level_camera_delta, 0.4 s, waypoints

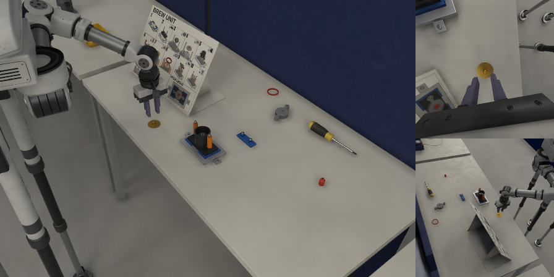R -201 929 1202, 0 100 0, -82 0 -57, 26. Base. Camera 988, 0 66 75, 100 0 0

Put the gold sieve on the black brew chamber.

R500541499500500500500 B500500500
